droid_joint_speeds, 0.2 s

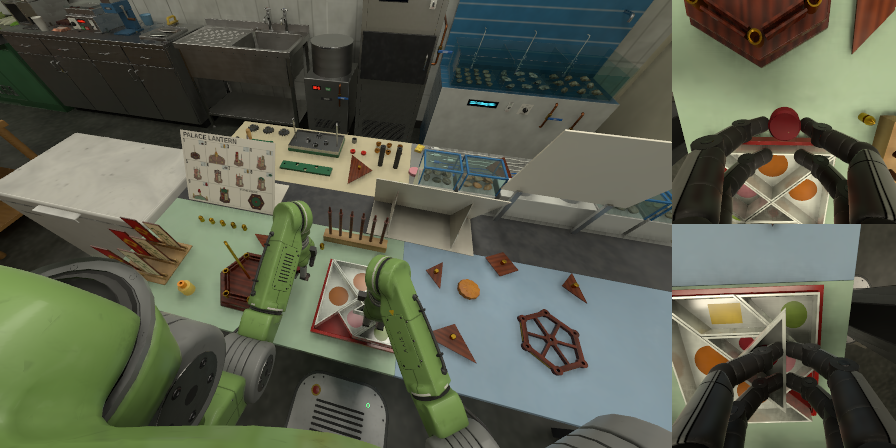R joints -33 -39 64 86 122 145 -25, 331 -36 962, 0 -1 -100, -100 0 0, 0, tips 19 -5 145, 18 7 145, -18 7 145, -18 -6 146. L joints 0 -33 71 72 125 142 -56, 420 201 971, 0 0 -100, 100 0 0, 28, tips 19 22 147, 18 -22 147, -18 -20 146, -18 19 145. Torso joints 818. Base. Camera 105 18 1657, 59 15 -79, 24 -97 0

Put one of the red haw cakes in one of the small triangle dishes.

[-0.41, 0.18, -0.18, -0.02, 0.00, -0.02, 0.38, 1.00, 0.000, 0.000, 0.000, 0.000, 0.000, 0.000, 0.000, 0.000, 0.000, 0.000, 0.000, 0.000, 0.00, 0.00, 0.00, 0.00, 0.00, 0.00, 0.00, 0.89, 0.000, 0.000, 0.000, 0.000, 0.000, 0.000, 0.000, 0.000, 0.000, 0.000, 0.000, 0.000, 0.000, 0.000, 0.000, 0.00]
